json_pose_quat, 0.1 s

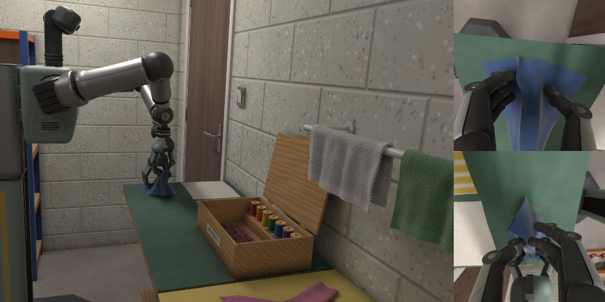R 458 -64 110, 0 4 -100, -100 -3 0, 0, tips 0 -11 145, 23 16 147, 0 4 139, -23 17 147. L 454 58 20, -5 0 -100, 100 3 -5, 48, tips 0 33 145, 23 -32 147, 0 -32 147, -23 -32 147. Base. Camera 195 -1623 527, 32 93 -20, 95 -32 6
{"right": {"position": [0.458, -0.064, 0.110], "rotation": [0.014, -0.717, 0.697, 0.014], "gripper": 0.000, "thumb": [0.000, -0.011, 0.145], "index": [0.023, 0.016, 0.147], "middle": [0.000, 0.004, 0.139], "ring": [-0.023, 0.017, 0.147]}, "left": {"position": [0.454, 0.058, 0.020], "rotation": [0.017, -0.695, -0.718, 0.017], "gripper": 0.048, "thumb": [0.000, 0.033, 0.145], "index": [0.023, -0.032, 0.147], "middle": [0.000, -0.032, 0.147], "ring": [-0.023, -0.032, 0.147]}, "base": [0.000, 0.000, 0.000]}

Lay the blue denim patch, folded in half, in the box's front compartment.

{"right": {"position": [0.458, -0.064, 0.111], "thumb": [0.000, -0.006, 0.144], "middle": [0.000, -0.003, 0.135]}, "left": {"position": [0.454, 0.058, 0.019], "rotation": [0.017, -0.696, -0.718, 0.018], "gripper": 0.043, "thumb": [0.000, 0.029, 0.145], "index": [0.023, -0.028, 0.147], "middle": [0.000, -0.028, 0.147], "ring": [-0.023, -0.028, 0.147]}}
